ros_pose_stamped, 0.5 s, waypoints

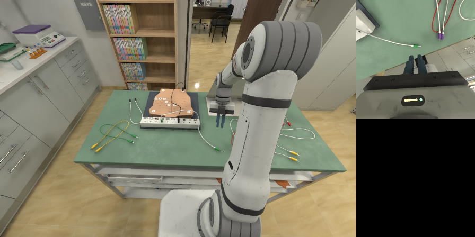R 453 -65 140, -39 -3 -92, -30 -94 16, 10. Base. Head 0 48. Camera 2 150 690, 67 0 -74, 0 -100 0
pose: {position: {x: 0.4529, y: -0.0646, z: 0.1397}, orientation: {x: 0.966, y: -0.164, z: -0.194, w: 0.048}}
gripper: {position: 0.0102}
base: {forward: 0.0000, left: 0.0000, turn_left: 0.000}
head: {pan: -0.001, tilt: 0.838}

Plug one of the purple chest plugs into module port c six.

pose: {position: {x: 0.4486, y: -0.1657, z: 0.0983}, orientation: {x: 0.945, y: -0.055, z: -0.322, w: 0.017}}
base: {forward: 0.0002, left: 0.0000, turn_left: 0.000}
